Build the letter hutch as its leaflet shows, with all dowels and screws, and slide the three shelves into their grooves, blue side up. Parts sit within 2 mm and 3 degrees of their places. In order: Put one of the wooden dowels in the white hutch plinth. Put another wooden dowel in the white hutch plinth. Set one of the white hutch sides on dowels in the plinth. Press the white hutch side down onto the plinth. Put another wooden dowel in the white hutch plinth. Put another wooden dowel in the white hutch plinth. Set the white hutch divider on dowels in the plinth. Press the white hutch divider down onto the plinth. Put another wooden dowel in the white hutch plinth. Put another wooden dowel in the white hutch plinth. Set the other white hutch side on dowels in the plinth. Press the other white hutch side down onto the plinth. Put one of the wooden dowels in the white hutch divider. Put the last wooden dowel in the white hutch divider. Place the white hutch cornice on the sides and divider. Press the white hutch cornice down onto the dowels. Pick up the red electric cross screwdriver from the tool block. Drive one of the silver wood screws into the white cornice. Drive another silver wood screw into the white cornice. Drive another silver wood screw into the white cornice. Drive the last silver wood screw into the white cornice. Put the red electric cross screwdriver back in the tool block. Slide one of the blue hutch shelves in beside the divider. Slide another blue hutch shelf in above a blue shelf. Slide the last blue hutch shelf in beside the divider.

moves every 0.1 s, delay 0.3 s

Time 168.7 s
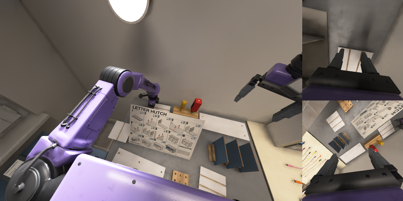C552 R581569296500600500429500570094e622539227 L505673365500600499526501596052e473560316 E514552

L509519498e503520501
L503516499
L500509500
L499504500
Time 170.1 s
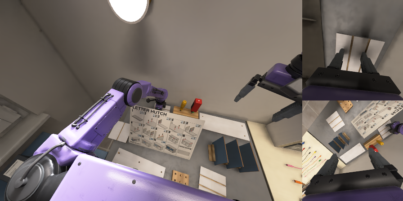C552 R581569296500600500429500570094e622539227 L515682363500600499526501596052e477570315 E514552

hold
L500502500
L500502500
L500503500
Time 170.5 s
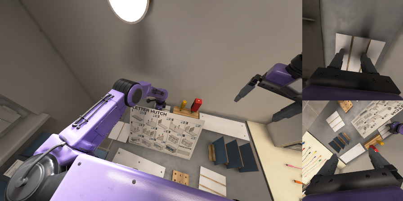C552 R581569296500600500429500570094e622539227 L515683363500600499526501596052e477571315 E514552

L499503500
hold
hold
L500500500
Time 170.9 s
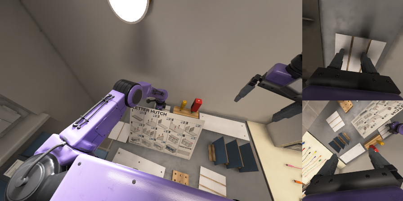C552 R581569296500600500429500570094e622539227 L515684363500600499526501596052e477572315 E514552

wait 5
L499500500
L496502500
L492503501
L486504503
L481504504500500500500
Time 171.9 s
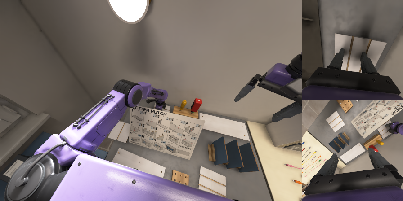C552 R581569296500600500429500570094e622539227 L515684363500600499527501596052e477571315 E514552

L477504505
L476504505
L475504505
L475504505
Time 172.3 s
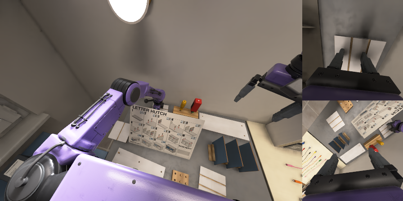C552 R581569296500600500429500570094e622539227 L509684364500600500526500596052e474570317 E514552

L475503506
L475503506
L475504506
L476504505
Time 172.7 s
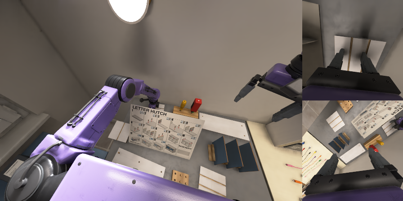C552 R581569296500600500429500570094e622539227 L501684366500600500526500596052e469567319 E514552

L476504505
L476503505
L476503505500501500500
L476503506
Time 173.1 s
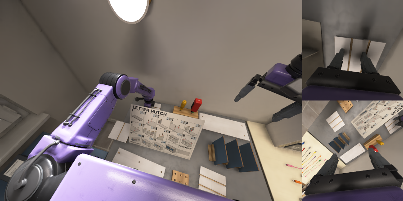C552 R581569296500600500429500570094e622539227 L492684369500600500526500596051e464566321 E514552

L476503506
L476503505500498500500
L477503503500493500500
L478503503500488500500
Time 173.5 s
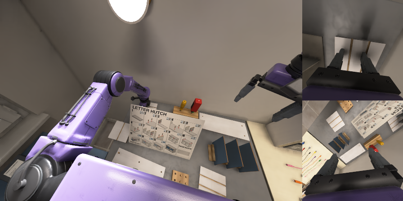C552 R581569296500600500429500570094e622539227 L484684370500600500527500596052e459565322 E514552

L479503502500485500500
L480503502500484500500
L479503502500484500500
L481503502500484500500
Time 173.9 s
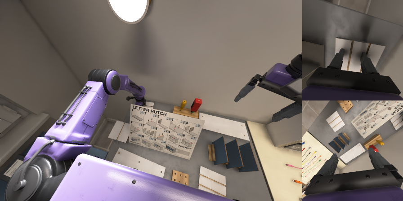C552 R581569296500600500429500570094e622539227 L476684372500600500515500599051e455564323 E514552

L483503501500484500500
L486503501500484500500
L490503500500484500500
L491503500500484500500
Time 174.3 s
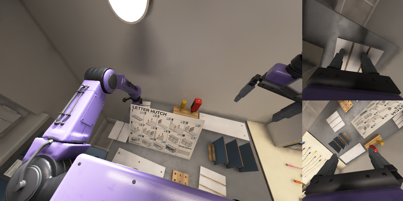C552 R581569296500600500429500570094e622539227 L469684372500600500495500600052e453563324 E514552

L493503499500484500500
L493503499500484500500
L494503499500484500500
L494503499500485500500
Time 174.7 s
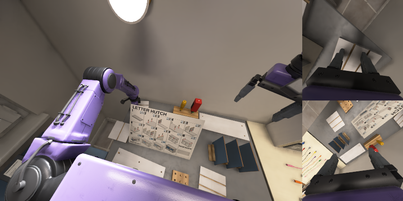C552 R581569296500600500429500570094e622539227 L466684372500600500477500597052e452562324 E514552

L494503499500485500500
L495503500500484500500
L496503500500484500500
L497503500500484500500
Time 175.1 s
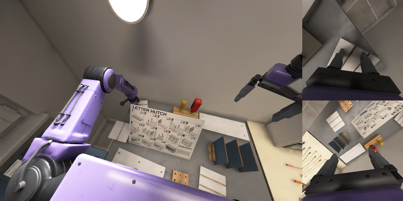C552 R581569296500600500429500570094e622539227 L463684371500600500456500590052e453561323 E514552

L498503500500484500500
L498503499500484500500
L498503499500484500500
L498503500500484500500
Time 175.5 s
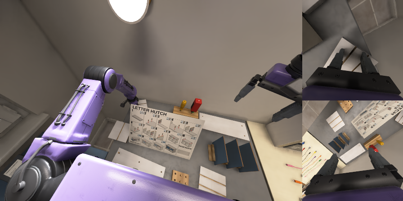C552 R581569296500600500429500570094e622539227 L462684372500600500438500578052e454561323 E514552

L498503500500484500500
L498503500500484500500
L497503499500484500500
L497503499500484500500
